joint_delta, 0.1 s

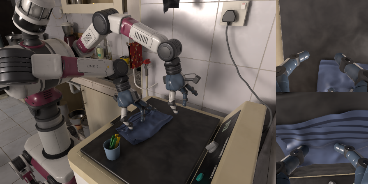R joints 121 -5 70 78 -91 -72 -3, 621 103 18, 41 -3 -91, 6 100 0, 47, tips 0 -34 145, 23 101 130, 0 31 146, -23 101 131. L joints 140 -5 -5 60 5 -55 86, 750 230 76, 24 4 -97, -5 -100 -5, 47, tips 0 33 145, 23 -103 129, 0 -32 147, -23 -101 131. Torso joints 157. Camera 988 -352 459, -55 70 -46, 80 60 -3

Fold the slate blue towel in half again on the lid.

R504502506497509494490506t500498501i500501499m500504502r500502498 L509485510514507491509500t500500500i500500500m500501500r500498498
